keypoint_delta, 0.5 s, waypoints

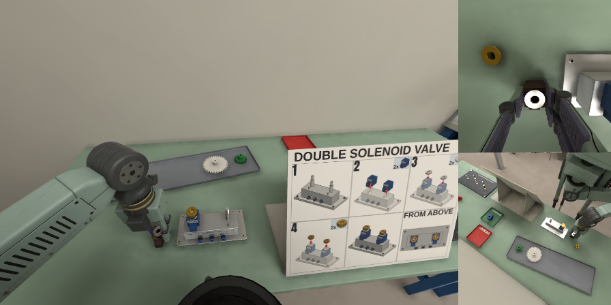R -188 443 202, 0 100 0, 100 0 9, 29. Base. Camera 474, 0 64 77, 100 0 0

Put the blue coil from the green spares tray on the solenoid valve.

R500500500490500499510500501 B500500500
